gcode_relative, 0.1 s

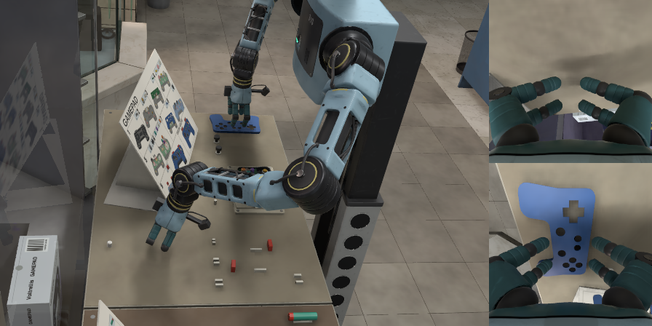R 198 -325 30, 1 0 -100, -1 100 0, 54, tips 19 -35 118, 19 35 118, -19 35 118, -19 -35 118. L 461 234 28, 30 -10 -95, 31 95 0, 22, tips 19 19 109, 19 -19 109, -19 -19 109, -19 19 109. Base. Camera 520 1326 1069, -18 -79 -58, -98 13 12

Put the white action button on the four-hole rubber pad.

T1 G91 G1 X0.0 Y0.0 Z0.0 A0.0 B0.0 C0.0 S54.0
T2 G91 G1 X24.0 Y-2.5 Z-0.7 A-0.2 B-0.6 C-0.4 S21.9
